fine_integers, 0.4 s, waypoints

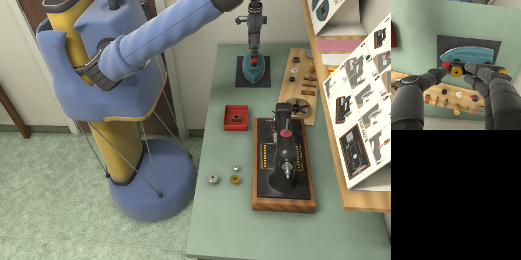R 601 179 941, 0 0 -100, -11 99 0, 38, tips 0 -31 177, 15 29 178, -15 30 178. Base. Camera 703 -1212 1801, -21 68 -70, 97 21 -9
60145,17918,94137,-1769,31347,-61,3754,0,-3076,17652,1517,2890,17778,-1517,2967,17777,0,0,0

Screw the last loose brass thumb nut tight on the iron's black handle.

60320,18028,94240,-13902,28144,-25,3761,0,-3029,17641,1517,2904,17772,-1517,3031,17769,56,12,0
